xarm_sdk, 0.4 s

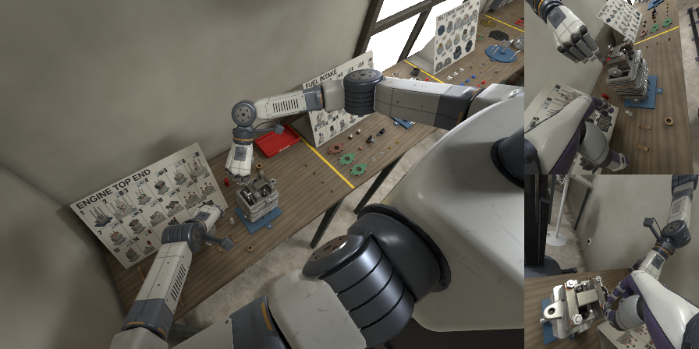R 479 134 230, 0 -1 -100, -69 72 -1, 1, tips 15 35 124, 16 58 125, 6 44 68, -10 40 60, -21 40 55. L 417 297 169, 0 0 -100, -67 74 0, 81, tips 15 2 124, 24 -95 125, 6 -95 125, -10 -40 66, -22 -39 59. Base. Camera 88 344 950, 44 -31 -84, -58 -82 0
right.set_servo_cartesian([479.2, 133.8, 229.9, -179.6, -0.2, -136.0])
right.set_gripper_position(6)
right.move_thumb(14.8, 35.1, 123.8)
right.move_index(16.4, 57.6, 125.2)
right.move_middle(6.2, 44.0, 68.4)
right.move_ring(-10.1, 40.2, 60.4)
right.move_little(-20.8, 39.5, 54.5)
left.set_servo_cartesian([416.6, 296.9, 169.5, 179.9, 0.2, -137.9])
left.set_gripper_position(721)
left.move_thumb(15.0, 1.6, 124.4)
left.move_index(23.5, -94.8, 125.4)
left.move_middle(6.1, -94.9, 125.4)
left.move_ring(-10.3, -40.3, 65.9)
left.move_little(-21.6, -39.2, 59.3)
base.move(0.0, 0.0, 0.0)

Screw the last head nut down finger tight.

right.set_servo_cartesian([479.6, 132.1, 229.0, -179.9, -0.1, -178.5])
right.set_gripper_position(0)
right.move_thumb(17.0, 48.4, 119.1)
right.move_index(18.7, 42.6, 119.3)
right.move_middle(6.2, 44.1, 64.4)
right.move_ring(-10.1, 41.3, 56.4)
right.move_little(-21.0, 40.3, 51.8)
left.set_servo_cartesian([417.2, 296.7, 169.4, 179.8, 0.2, -137.9])
left.set_gripper_position(722)
left.move_thumb(15.1, 1.9, 124.7)
left.move_middle(6.1, -94.7, 125.3)
left.move_ring(-10.4, -40.3, 65.4)
left.move_little(-20.7, -38.6, 59.5)
base.move(0.0, -0.1, 0.0)
